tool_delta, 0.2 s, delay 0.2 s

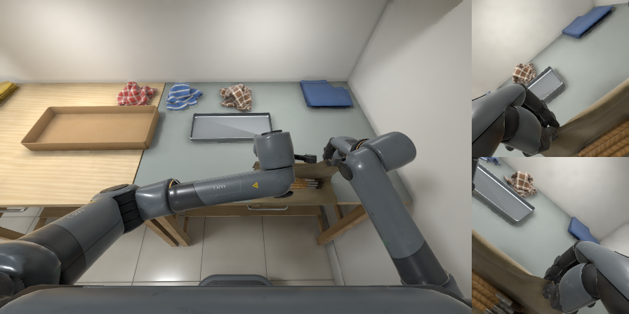R 297 525 353, 0 100 0, 0 0 100, 0, tips 18 47 120, 25 59 124, 6 54 123, -14 43 57. L 96 520 358, 0 100 0, 0 0 -100, 0, tips 18 -48 120, 25 -59 125, 6 -54 123, -14 -43 56. Base. Head 0 54. Camera 629, 0 81 58, 100 0 0

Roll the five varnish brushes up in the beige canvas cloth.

R500494494t503525486i499482492m500487493r500500500 L500506495t504475485i498522491m500513493r500500500
